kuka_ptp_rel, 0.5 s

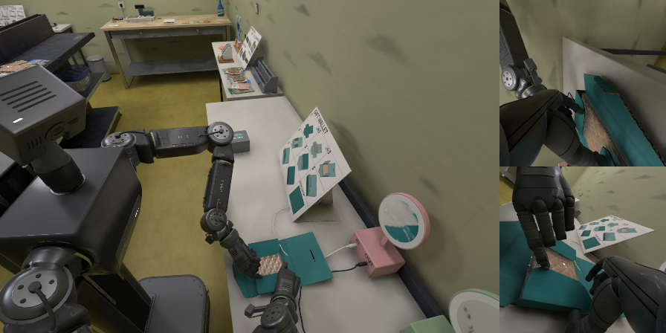R joints 68 48 -88 91 119 -29 -55, 545 -96 22, 13 32 -94, 33 88 34, 32, tips 13 9 91, 13 70 92, 5 37 63, -8 34 55, -18 33 50. L joints 85 24 -115 119 9 -55 34, 471 -40 30, 70 10 -71, -14 99 0, 48, tips 15 3 104, 13 -77 106, 5 -36 63, -8 -34 55, -18 -33 50. Torso joints 696. Base. Camera 428 -382 759, 5 74 -67, 100 -6 0

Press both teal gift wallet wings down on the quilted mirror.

R: PTP_REL {A1 0.32, A2 -0.67, A3 -0.34, A4 0.31, A5 -0.87, A6 0.36, A7 1.25}
L: PTP_REL {A1 -0.01, A2 0.05, A3 -0.01, A4 0.06, A5 -0.05, A6 -0.02, A7 0.00}
L: GRIP(47.3)
